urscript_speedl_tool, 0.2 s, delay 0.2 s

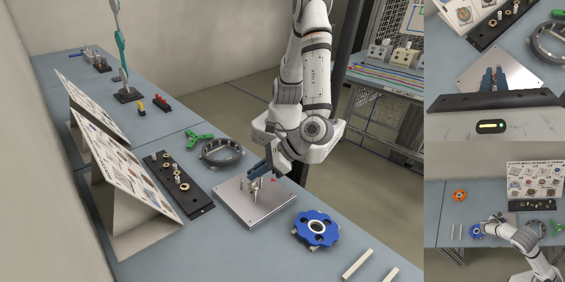R 96 524 581, -70 71 8, 12 1 99, 9. Camera 619, -3 56 82, 100 4 0

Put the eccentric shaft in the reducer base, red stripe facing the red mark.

speedl(in_tool([-0.018, -0.002, 0.014, 0.00, 0.00, 0.00]), a=5)
rq_move(255)
